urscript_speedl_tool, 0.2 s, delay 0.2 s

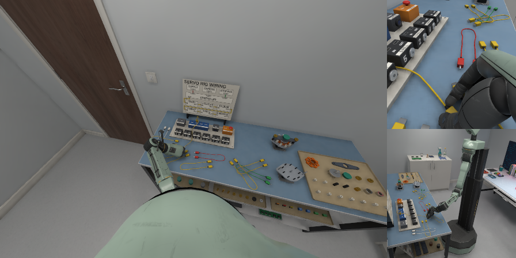R -100 835 512, 11 86 50, 95 5 -30, 5, tips 20 39 149, 21 73 151, 8 53 89, -14 48 80. Base. Head -8 50. Camera 854, 0 76 65, 100 0 0

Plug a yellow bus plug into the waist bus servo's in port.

speedl(in_tool([0.003, -0.003, -0.002, 0.04, -0.08, -0.06]), a=5)
rq_move(255)
set_thumb([0.000, 0.018, -0.003])
set_index([0.007, -0.021, 0.001])
set_middle([-0.001, 0.001, -0.013])
set_ring([0.000, -0.003, -0.012])
set_base([0.000, 0.000, 0.00])
set_head([0.00, 0.00])
